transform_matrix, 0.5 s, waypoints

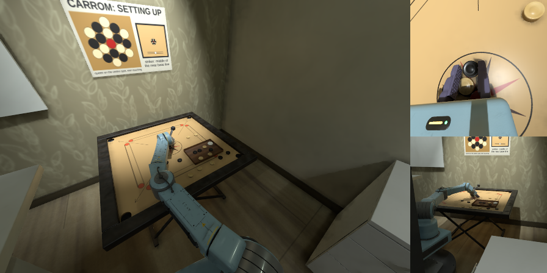R 882 77 518, 70 -31 -64, -41 -91 0, 32. Base. Camera 22 152 1128, 77 -30 -56, -36 -93 0
matrix: 0.585 -0.411 0.699 0.882 -0.266 -0.911 -0.314 0.077 0.766 -0.002 -0.643 0.518; gripper: 0.032
base: 0.000 0.000 0.000

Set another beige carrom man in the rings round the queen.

matrix: 0.583 -0.403 0.706 0.882 -0.258 -0.915 -0.310 0.071 0.771 -0.002 -0.637 0.528; gripper: 0.037
